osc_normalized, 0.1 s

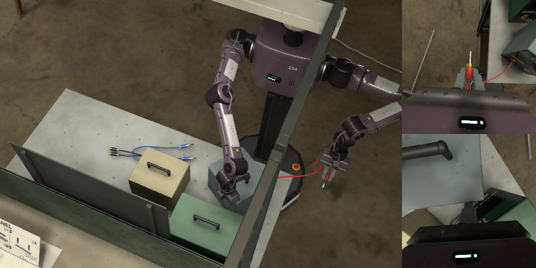R 622 -53 203, -9 9 -99, 62 78 2, 0. L 411 302 280, 34 -3 -94, -9 -100 0, 17. Base. Camera 1446 130 2046, -50 -19 -85, -36 93 0

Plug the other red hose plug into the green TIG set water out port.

[-0.007, 0.027, -0.007, 0.000, -0.001, 0.023, 1.00, 0.000, 0.000, 0.000, 0.000, 0.000, 0.000, 0.99, 0.000, 0.000, 0.000]
